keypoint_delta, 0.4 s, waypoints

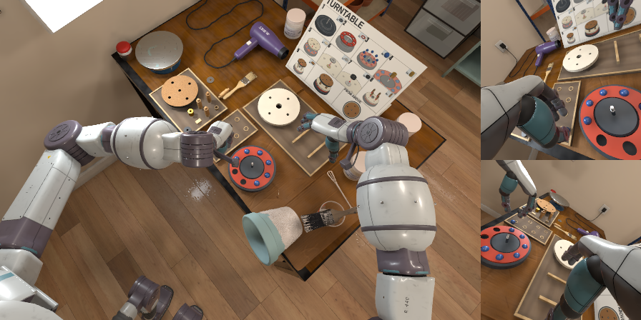R 239 792 345, 0 100 0, -61 0 80, 119, tips 21 -14 151, 30 130 153, 6 130 154. L -70 846 346, -1 100 -6, -24 -6 -97, 22, tips 22 -37 153, 34 -79 155, 9 -79 155. Base. Camera 1695, -1 94 34, 100 1 0

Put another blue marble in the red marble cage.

R500500500t501500500i500500500m500500500 L484532516502500502496500494t500500500i500500500m500499500 B500500500
